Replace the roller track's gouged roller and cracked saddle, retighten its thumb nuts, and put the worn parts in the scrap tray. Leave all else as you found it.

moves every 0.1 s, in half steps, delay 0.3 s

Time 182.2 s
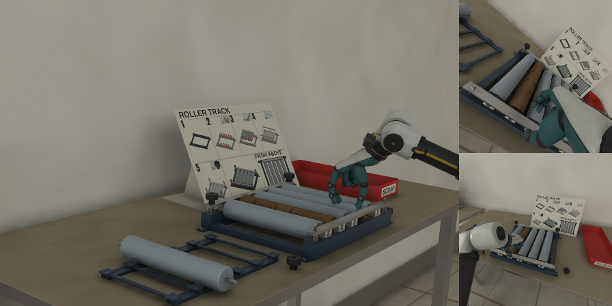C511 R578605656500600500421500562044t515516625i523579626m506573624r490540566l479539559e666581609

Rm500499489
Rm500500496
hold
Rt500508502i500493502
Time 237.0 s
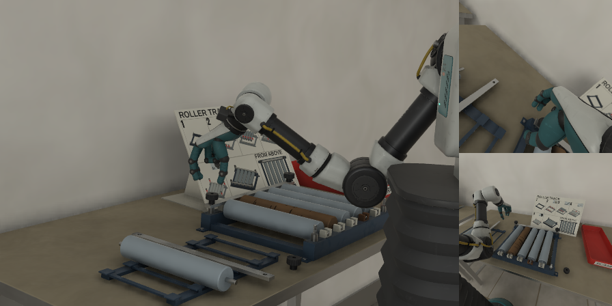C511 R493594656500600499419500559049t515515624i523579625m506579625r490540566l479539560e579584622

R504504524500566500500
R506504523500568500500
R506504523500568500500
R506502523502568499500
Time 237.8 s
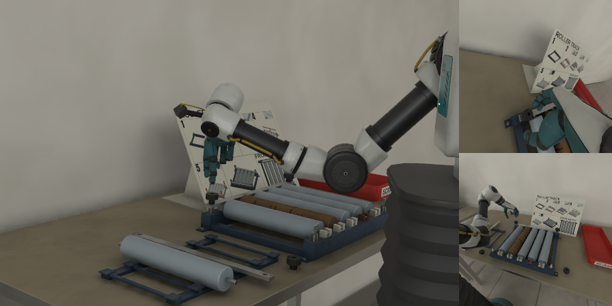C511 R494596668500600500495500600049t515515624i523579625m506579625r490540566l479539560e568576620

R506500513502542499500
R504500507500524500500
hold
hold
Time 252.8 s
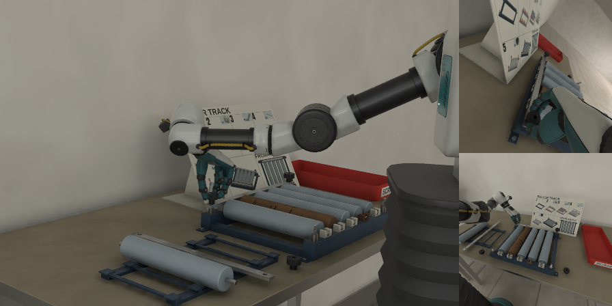C511 R495609674500600500570500571022t516529624i524566625m505567625r490540564l479539557e551556625

R503496497500496500500r500500497l500500498
R501496498500488500500
R501496498500478500500i498485495r500501497l500501498
R501496498500466500500
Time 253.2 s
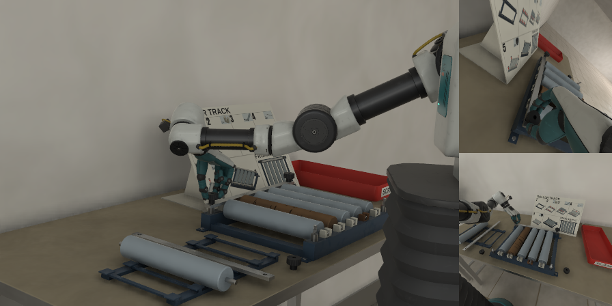C511 R495609674500600500570500571023t516529624i524566626m506567625r490540560l479540554e552556625

R503496497500460500500l500501498
R501496498500456500500r499501499
R501496498500456500500l500501499
R501496498501456502500r500501499
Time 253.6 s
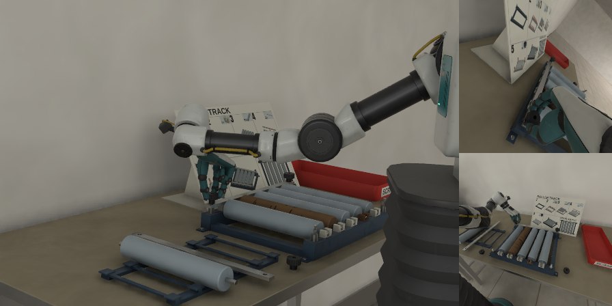C511 R495609674500600500557500582023t516529624i524566625m506567625r490541557l479541552e555561624

R502496499501458502500r500501499
R502496499500456500500r500502499
R502496499500456500500
R502496499500456500500
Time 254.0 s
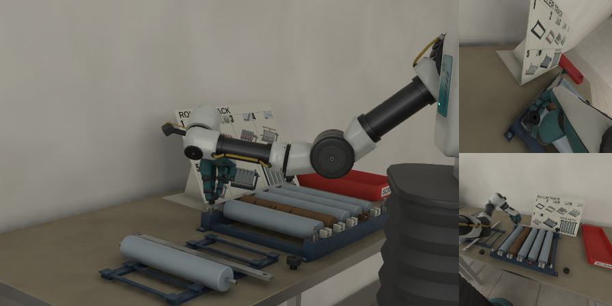C511 R495609674500600500532500595023t516529624i524566625m506567625r490542556l478542551e562570623

R502496499501458502500
R501496498500458500500t503530488i497485495m499485494
R501496498500456500500t503534486i497483494m499483493
R502496499500456500500t504537483i497481493m499481492
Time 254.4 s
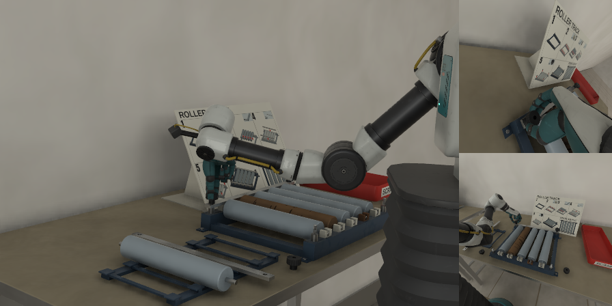C511 R495609674500600500503500600023t516528624i524565625m506567625r490543556l478542551e568576623

R502496499501456502500t503531488i498484495m500485494
R502496499501458502500t503532487i498484494m500485493
R502496499500458500500t503536484i498482493m500483492
R500496500500456500500t503539481i497480492m500481491
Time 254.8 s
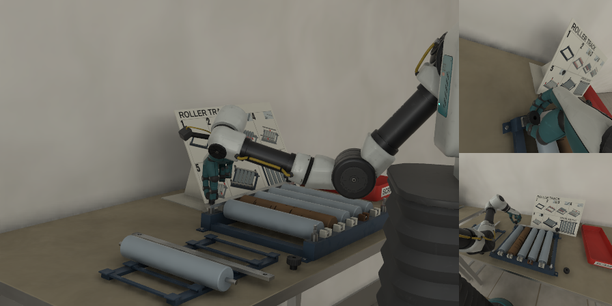C511 R495609674501600500475500597022t516528624i524565625m505566625r490543556l478542551e574580624

R502496499500456500500
R502496499501456502500m501482492
R502496499500456500500
R500496500500456500500
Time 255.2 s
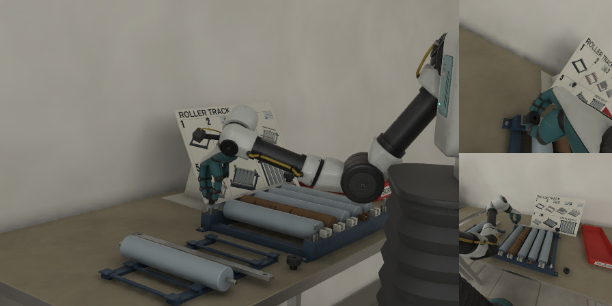C511 R495609674501600500449500586022t516528624i524564625m505565625r490543556l478542551e580583628

R500496500500458500500
R500496500499458502500
R499496498498456501500
R499496498500456500500
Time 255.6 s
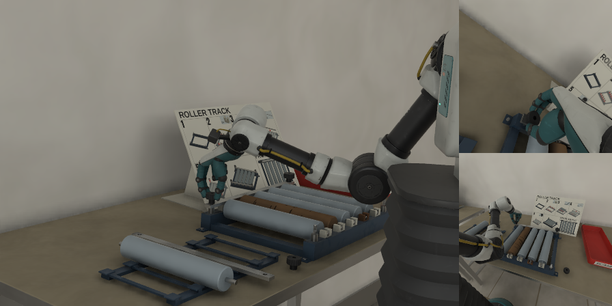C511 R495609674501600500426500568022t516528624i524564625m506566625r490543556l478542551e585585633

R499496498500456500500
R499496498501458502500
R499496498498458501500
R499496498498456501500
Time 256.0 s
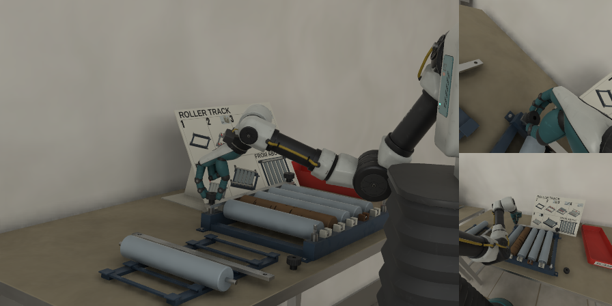C511 R495609674501600500410500544022t516528624i524564625m506566625r490543556l478542551e589584639

R499496498498456501500
R499496498500456500500
R498496499500458500500
R498496499498458501500
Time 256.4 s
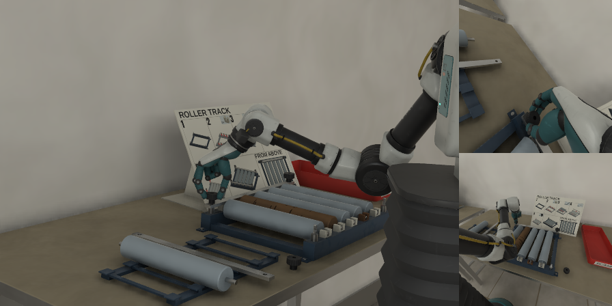C511 R495609674500600500401500517022t516528624i524564625m506566625r490543556l478542551e592582645

R498496499498456501500
R498496499498456501500
R498496499500456500500
R498496499500458500500
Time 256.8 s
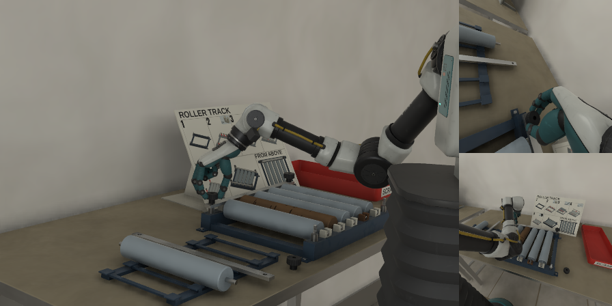C511 R495609674500600500401500488022t516528624i524564625m507566625r490543556l478542551e592579651

R498496499500456500500
R498496499498456501500
R498496499498456501500
R498496499498456501500
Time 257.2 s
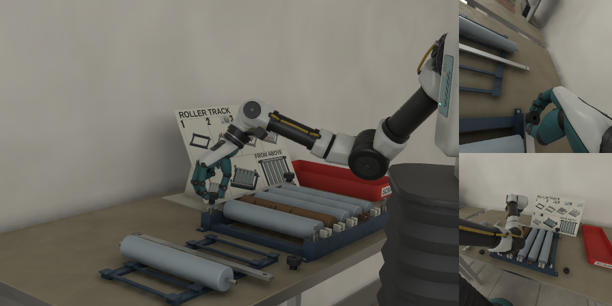C511 R495609674500600501408500461022t516528624i524564625m507566625r490543556l478542551e589575655

R497496497499458498500
R497496497499456498500
R497496497500456500500
R499496496498456501500
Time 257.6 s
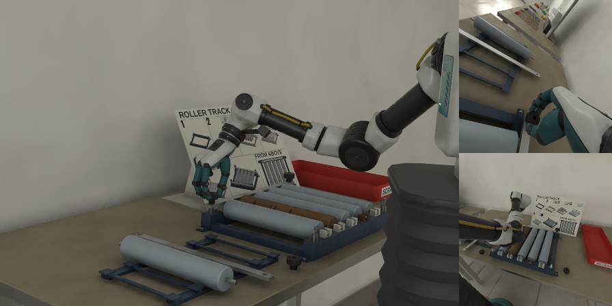C511 R495609674499600500423500436022t517528624i524564625m507566625r490543556l478542551e584571657

R499496496500466500500
R499496496500480500500
hold
hold
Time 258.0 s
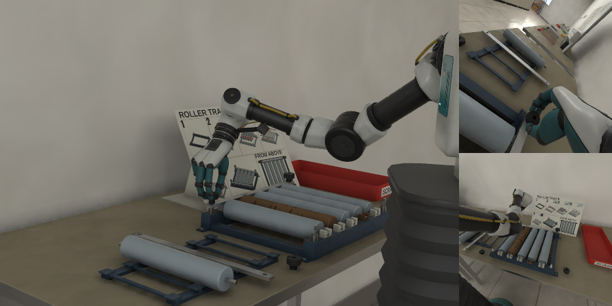C511 R495609674500600500444500417022t517528624i524565625m507566625r490543556l478542551e575565656

hold
R499496496499486498500
R497496497499470498500
R497496497499466498500
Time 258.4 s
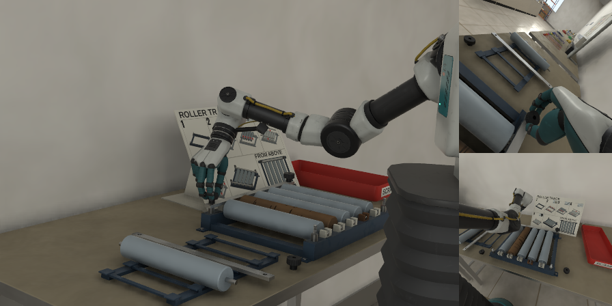C511 R495609674499600500449500414022t517528624i524565625m507566625r490543556l478542551e573563655

R498494494500472500500
hold
R498494494500494500500
hold
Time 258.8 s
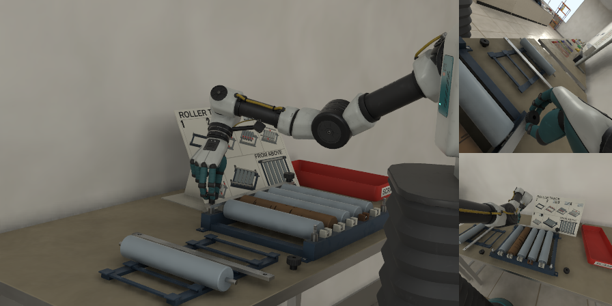C511 R495609674500600500464500407022t517528624i524565625m507566625r490543556l478542551e567558654

hold
Rt501539481m499483492
Rt499521493i498490497m499491497
Rt501500500i500499500m500499500
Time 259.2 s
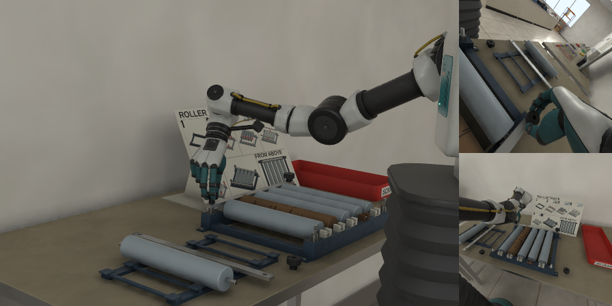C511 R495609674500600500468500405022t517528624i524565625m507566625r490543556l478542551e564555653

Rt500498500i500502500m500502500
R499496496t500497500i500504500m501504500
Rt498491500i500511500m500511500r500499502l500499501
Rt497488500i499514500r500498505l501497503
Rt498491500i499508500r500499504l500499504
Rt499497500i499502500r500498506l500499503
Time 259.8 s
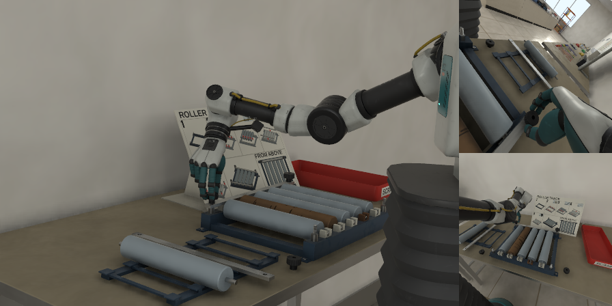C511 R494609674500600500468500405030t518524624i525569625m507569625r490543556l478542551e564555653

Rt499501500r500499505l500499505
Ri500499500r500499504
R503496497500508500500r500500502l501499504
R503496497500522500500r500500502
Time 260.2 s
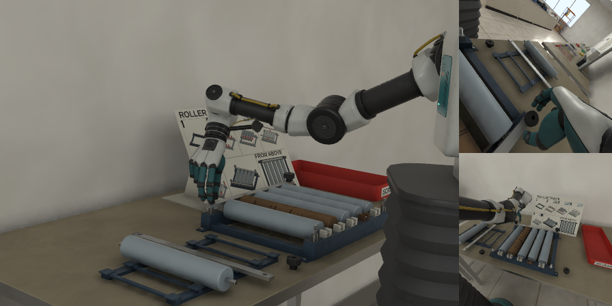C511 R494609674500600500468500405049t516514624i524579625m506577625r490541562l478540555e564555653

R504498499500544500500l500500501
R504498499500564500500
R503496497500578500500
R503496495500584500500
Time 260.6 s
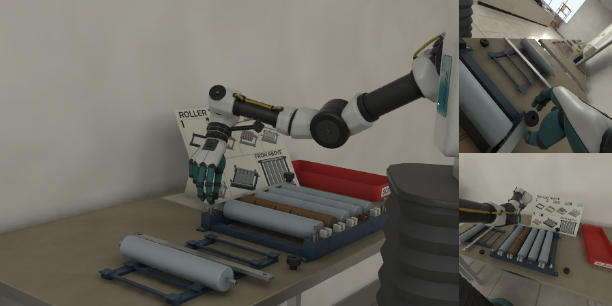C511 R495609674500600500460500408047t515515624i524578625m506578625r490540566l479539559e566557654

R503496495500584500500
R501496496501584502500
R501496496501582502500
R501496496500582500500
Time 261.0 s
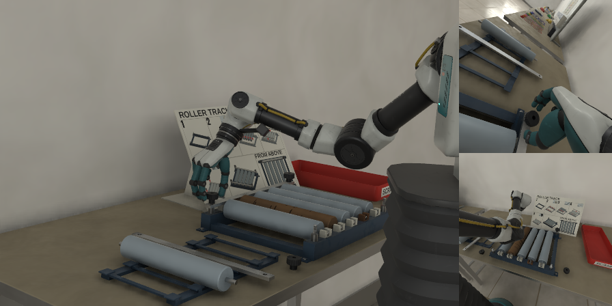C511 R495609674501600500420501439047t515515624i524578625m506578625r490540566l479539560e581569656

R501498498500584500500
R501498498500584500500
R501498498500584500500
R501496498500584500500
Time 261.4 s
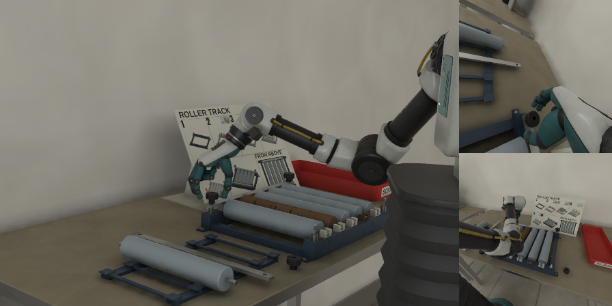C511 R495609674500600500401500490047t515515624i524578625m506578625r490540566l479539560e591578653

R501498498502586499500
R501498498502584499500
R499498498501584498500
R499498498499584498500
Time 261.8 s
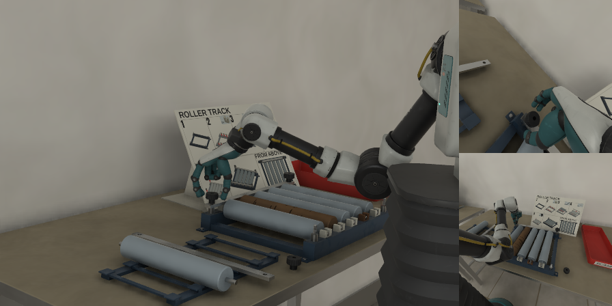C511 R495609674499600499410500543047t515515624i524578625m506578625r490540566l479539560e591584642

R499498496499584498500
R501498496501584498500
R503496497501584498500
R503496497501584498500
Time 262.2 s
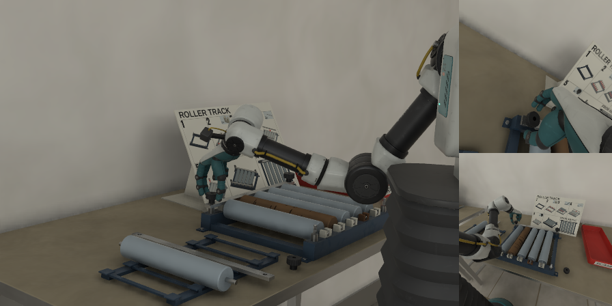C511 R495609674499600499446500584047t515515624i524578625m506578625r490540566l479539560e583584630

R501496498499584498500
R501496498500584500500
R501496498500584500500
R501496498500584500500
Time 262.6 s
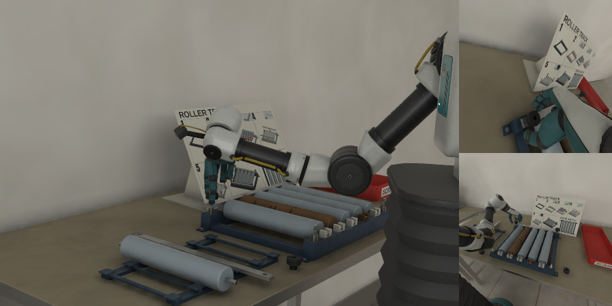C511 R495609674500600500498500600047t515515624i524578625m506578625r490540566l479539560e572579624

R502494499500576500500
R502494499500560500500
R504496499500540500500
R503496497500520500500
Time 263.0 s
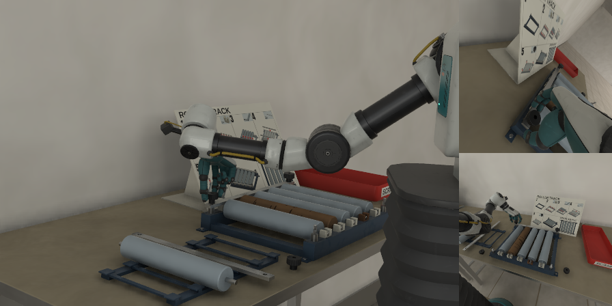C511 R495609674500600500551500586047t515515624i524578625m506578625r490540566l479539560e559567623

hold
hold
hold
hold
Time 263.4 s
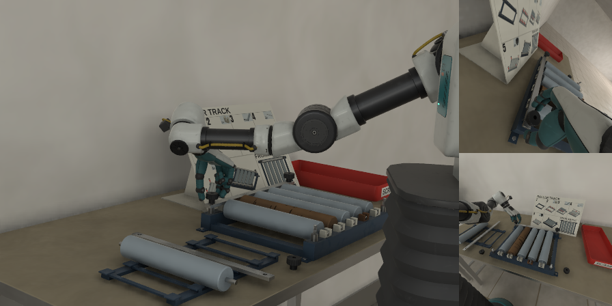C511 R495609674500600500570500571047t515515624i524578625m506578625r490540566l479539560e552556625

Rt500505500i500495500m500495500
hold
Rt500505500i500495500m500495500
Rt500505500i500495500m500495500
Rt500504500i500495500m500495500
Rt500504500i500495500m500495500
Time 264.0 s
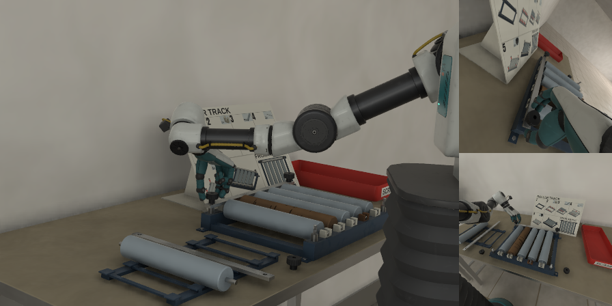C511 R495609674500600500570500571040t515519625i524574625m506574625r490540566l479539560e552556625

Rt500505500i500495500m500499500
Rt500505500i500495500
Rt500505500i500500499
Rt500508498i499496499m500494498r500500499
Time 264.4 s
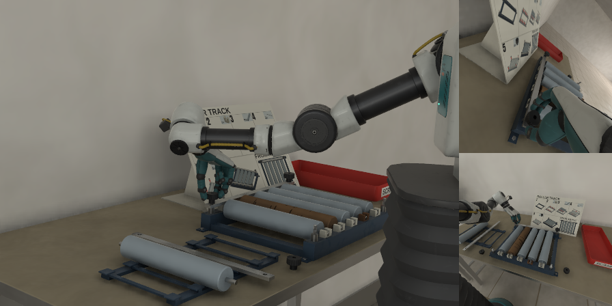C511 R495609674500600500570500571030t515524625i524569625m506569626r490540566l479539560e552556625

Rt502523492i498488496m499487495r500500497l501501498
Rt504536484i497480493m499480491
Rt504538482i497478493m499479491r500500497l501500497
Rt504538482i497478492m499479491r500500497l500500497
R503494497r500500497
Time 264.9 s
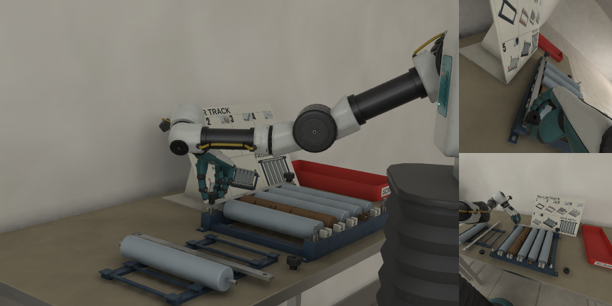C511 R495609674500600500570500571024t515528624i524567625m506568625r490540565l479539559e552556625

Rr500500497l500500498
Rt503531487i498482494m501483493r500500497l500501498
Rt502527490i499484495m502486495l500501498
R503494497500496500500r500501497l500501498
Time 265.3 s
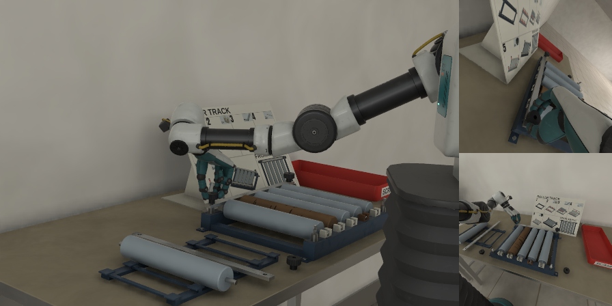C511 R495609674500600500570500571022t516529624i523566625m504567625r490540561l479539555e552556625

R503494497500488500500l500501498
R501496498500476500500
R501494498500466500500i497485495m499485494r499501499l500501499
R501494498500460500500
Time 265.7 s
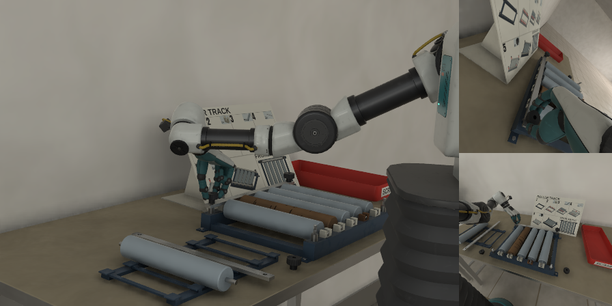C511 R495609674500600500569500572023t516528624i525566625m507567625r490541558l479541553e552556625

R501496498500458500500
R501496498500456500500t502528489r500501499
R501496498501456502500
R501494498502456501500
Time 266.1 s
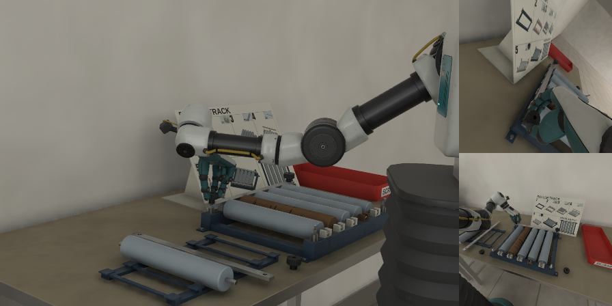C511 R495609674500600499552500586023t516528624i524566625m506567625r490542556l478542551e557563624

R501494498502456499500
R501494498500458500500
R502496499500458500500
R502496499501456502500
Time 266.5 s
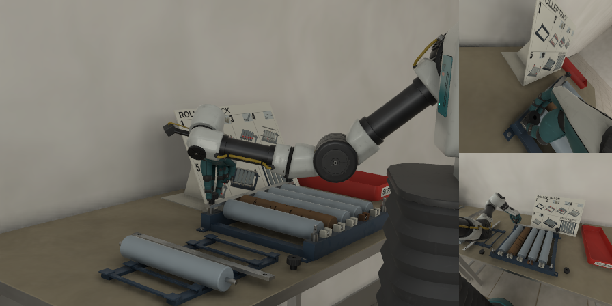C511 R495609674500600500525500597023t515528624i524566625m506567625r490543556l478542551e563572623

R501496498501456502500
R501496498500456500500t502530488i497485495m499485494
R502496499500456500500t502529489r500501500
R502496499500456500500t502528489i498486495
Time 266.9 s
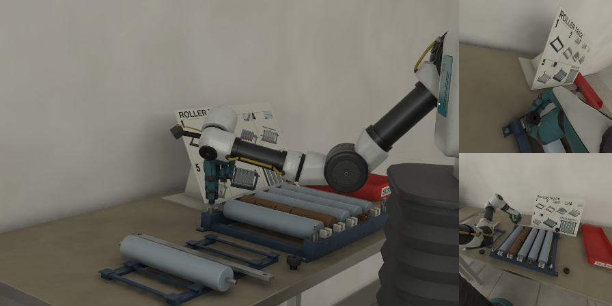C511 R495609674500600500496500600023t515528624i524565625m506567625r490543556l478542551e570577623

R502496499500456500500m500486494
R502496499500458500500t503532486i498484494m500484493
R502496499501458502500t504536484i497482494m500483492
R502494499501456502500t503533487i497485495m500485494
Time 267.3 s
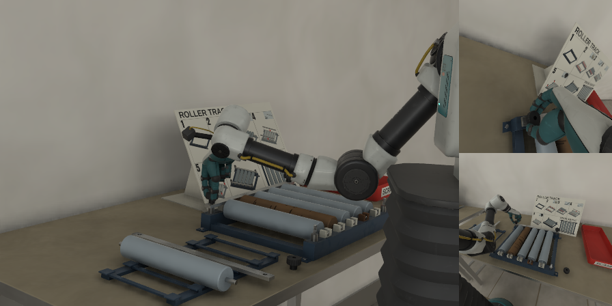C511 R495609674500600500468500595023t515528624i524565625m505567625r490543556l478542551e576581625

R502494499500456500500t503536484i497483494m500483493
R502494499500456500500t504540481i497480493m500481492
R502496499500458500500
R500496500500458500500i498480493
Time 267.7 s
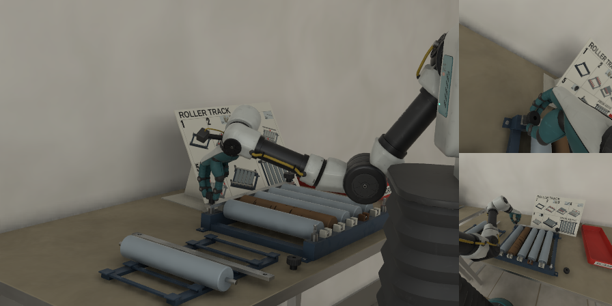C511 R495609674500600500442500582023t515528624i523565625m505566625r490543556l478542551e582584629

R500496500500458500500
R500496500498456501500
R500496500499456502500
R500496500500456500500
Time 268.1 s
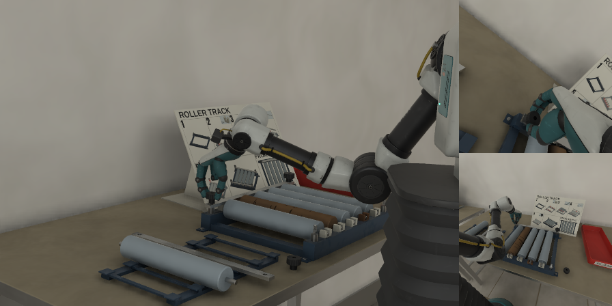C511 R495609673501600500422500562022t515527624i523564625m506566625r490543556l478542551e586585634

R500496500500456500500
R500496500500458500500
R500496500498458501500
R500496500500456500500
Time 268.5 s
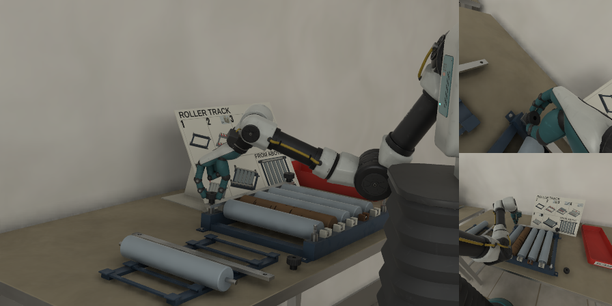C511 R495609673500600500407500537022t515527624i524564625m506566625r490543556l478542551e590584640

R500496500500456500500
R500496500500456500500
R500496500498458501500
R498496501498458501500
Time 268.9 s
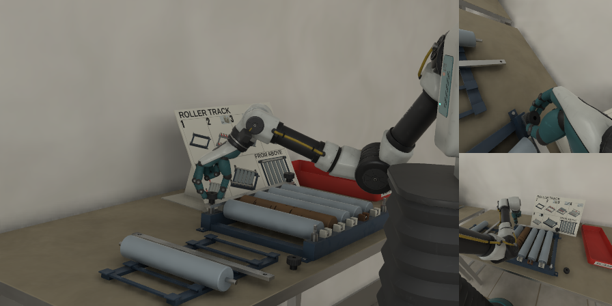C511 R495609673500600501400500509022t515527624i524564625m506566625r490543556l478542551e592582647

R498496499498458501500
R498496499500456500500
R498496499500456500500
R498496499500456500500
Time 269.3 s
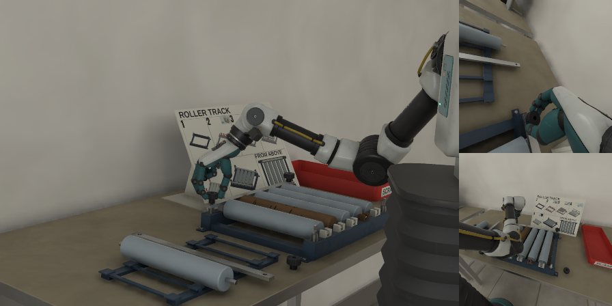C511 R495609674500600500402500481022t516527624i524564625m506566625r490543556l478542551e592578653

R498496499500458500500
R498496499500458500500
R498496499498458501500t502540481m500482492
R498496499498456501500
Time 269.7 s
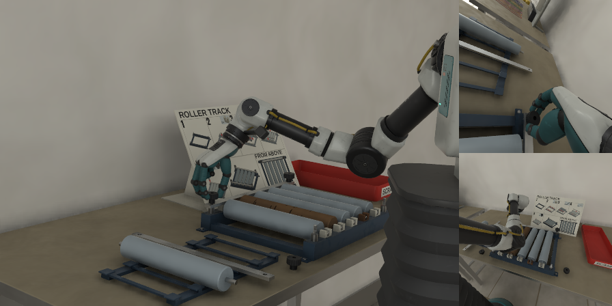C511 R495609674500600501411500454022t516527624i524564625m506566625r490543556l478542551e588574656

R498496499499456498500
R498496499499456498500
R497496497500456500500
R497496497500464500500
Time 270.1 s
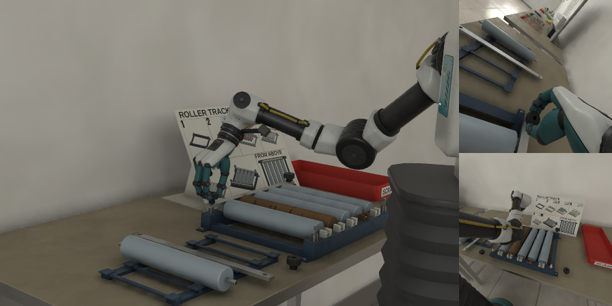C511 R495609674499600500428500431022t516527624i524564625m508566625r490543556l478542551e582569657

R497496497500480500500
hold
hold
R497496497500484500500
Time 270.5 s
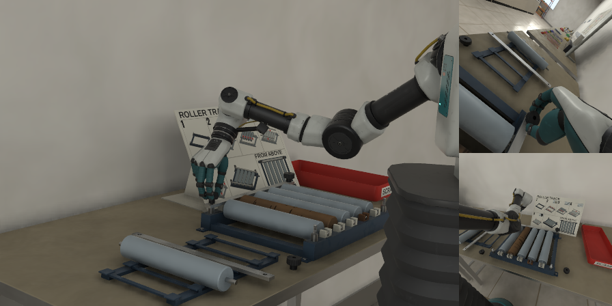C511 R495609674500600500448500415023t516527624i524564625m508566625r490543556l478542551e573563656

R498496499500470500500
R497496497500466500500
R497494497500474500500
R499494496500484500500
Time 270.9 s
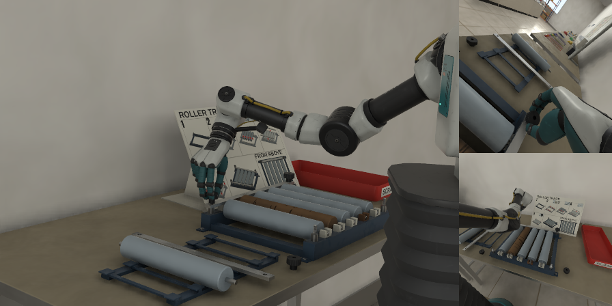C511 R495609674500600500454500411022t516527624i524564625m508566625r490543556l478542551e571562655

hold
hold
hold
Rt500522493i498490497m499491497
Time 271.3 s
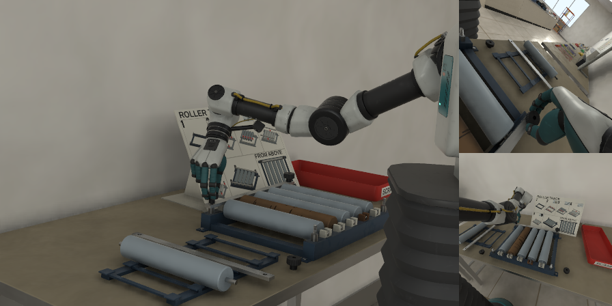C511 R495609674499600500468500405022t516528624i524565625m508566625r490543556l478542551e565556654

Rt501500500i500499500m500499500
Rt500498500i500502500m500502500
R499496496t500496500i500504500m500504500
Rt498491499i499510499m500510499r500499502l500499501
Rt498488499i499514499m499510499r500500504l500500503
Rt498492500i500508500m499507500r500499504l500499504
